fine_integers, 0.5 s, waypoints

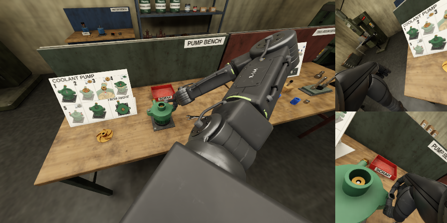R 336 -488 122, 14 1 -99, 58 -81 8, 5, tips 15 26 90, 16 50 91, 5 37 56, -8 34 51, -18 33 46. L 558 102 306, 0 0 -100, -100 0 0, 81, tips 13 10 103, 18 -89 104, 3 -90 105, -11 -90 102, -24 -88 86. Base. Head -56 48. Camera 96 -67 599, 38 -56 -74, -83 -56 0
33646,-48786,12203,29508,9484,2144,504,1464,2583,8994,1584,5036,9140,513,3659,5573,-828,3366,5068,-1775,3346,4575,55812,10235,30560,-22217,22210,31,8060,1264,1034,10330,1775,-8906,10425,332,-8956,10524,-1056,-9010,10210,-2368,-8789,8573,0,0,0,-9704,8300

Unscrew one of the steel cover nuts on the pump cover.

33956,-48674,12331,19285,24091,845,0,1575,3280,8748,1698,4201,8730,515,3760,5300,-821,3460,4808,-1796,3451,4322,55905,10210,30511,-22222,22218,54,8060,1264,1034,10330,1775,-8906,10425,332,-8956,10524,-1056,-9010,10210,-2368,-8789,8573,3,4,5,-9685,8296
